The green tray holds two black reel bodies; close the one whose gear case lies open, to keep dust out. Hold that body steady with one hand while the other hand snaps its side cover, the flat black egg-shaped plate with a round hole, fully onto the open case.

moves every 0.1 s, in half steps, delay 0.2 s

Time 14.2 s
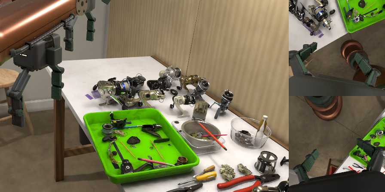C525 R449592415500600500530500595138e429541332 L453581517500600500470500405138e398548579

hold
Le504508498
Le509518496
Le515530493
R500498500500500500460 L499500498500500500460e516530492
R504498509499498494460 L509506491500494500460e514506496
R511500524498496481460 L527518477500488500460e523482494
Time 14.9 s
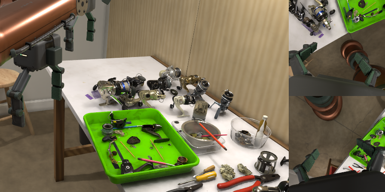C525 R449592415500600500530500595138e429541332 L453581517500600500470500405138e399551578

R521500541497494470460 L546528461500480500460
R529500553495494460460 L561536450500472500460
R532498556496492458460 L564540448499470498460
R530498555497492460460 L562538449499472498460
R527496549498492463460 L556536454498474496460e537392470
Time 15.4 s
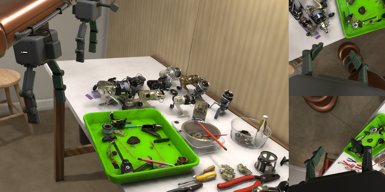C525 R453592422518598498526497596102e431538337 L462586510498600501483500401100e405545576

R520498539497494470468 L547528463498478496500e536430472
R517498532498494477500 L538520472498482496500
R514498526500496480500 L532518474497486497500
R514498525498496481500 L530518475497486497500
R514500525500496480500 L532520474499486498500
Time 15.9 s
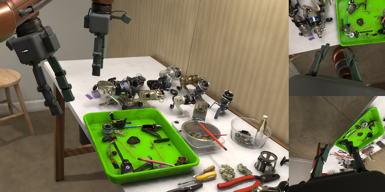C525 R458592432541591497520494598058e434533346 L472593502499600501500501400056e414526571

R519498535498494472500 L541526465499480498500
R525498550497494464500 L556536454499474498500
R532498560495492456500 L565544446500470500500
R534496564494492454500 L568546442502468499500
R533496562496490453500 L568544442501468497500
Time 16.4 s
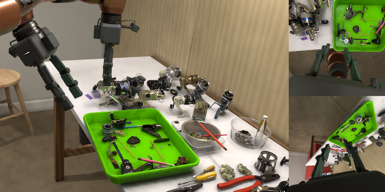C525 R463592440559581497515492599057e436530354 L481599495499600500516500401056e426543567

R530496561496490453500e501496579 L568546442501468497500e563542442
R531496563496490453500e498490585 L566552447499470498500e553532447
R531496563496492453500e490468597 L564556448499472498500
R531496563496492453500e480446613 L556562454498474496500
R531496563494490454500e470444622 L550566459498476496500
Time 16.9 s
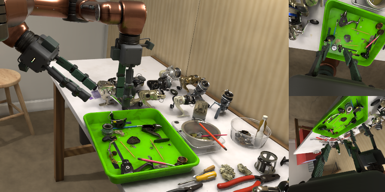C525 R470591454584555499506493600057e436527372 L497610482499600501539501408056e442557553

R531496563495490456500e463452630 L542568467501478497500
R533496562495490456500e453466632 L538562472501482497500
R532496560495492456500e444480636 L529550478499486498500
R530496559495492456500e447504619 L519538484
R525494550496492462500e461522591 L512520492499494498500
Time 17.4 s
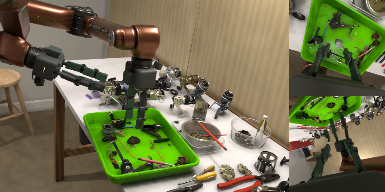C525 R478591468597523504497496600057e430517399 L507624474499600501554501416056e450567542

R518496538498494472500e475528560
R509496520499496483500 L499502498
R504498509
hold
hold
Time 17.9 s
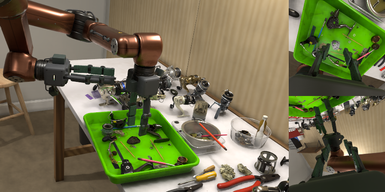C525 R482590477600500508492500600057e421520418 L509628472499600500557501418056e451570539

hold
R497498499
L500498500
R497498499
R497498499 L500498500
hold
R497498499
L499498498
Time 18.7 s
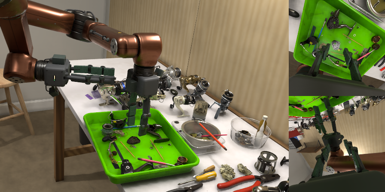C525 R482590477600500508492500600057e421520419 L509628473500600500557500418056e451570540

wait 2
L498512501499500498494
L497526503
L496546506
L496556506
L498552505
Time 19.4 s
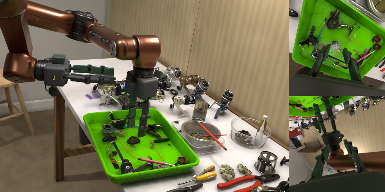C525 R482590477600500508492500600057e421520419 L509631473500600500557500417050e450571540

L499536503
L498518501
hold
hold
hold
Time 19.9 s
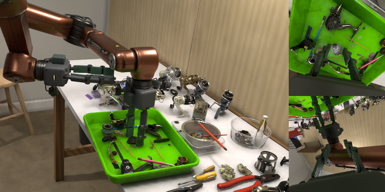C525 R482590477600500508492500600057e421520419 L508640474500600500557500418050e448575540

L500500500
L500502500
hold
L499502498
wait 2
L499500498
L499498498500500500490
L499496498500500500490
L499496498500500500490
L500498500500500500493
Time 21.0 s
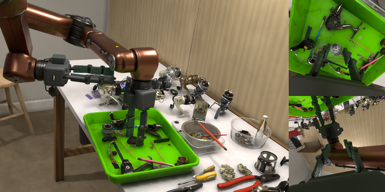C525 R482590477600500508492500600057e421520419 L508640474500600500557500418049e448575540

hold
L500500500500500500493
L500496500500500500504
L500476500
R499498498500500500509 L500450500500498500500
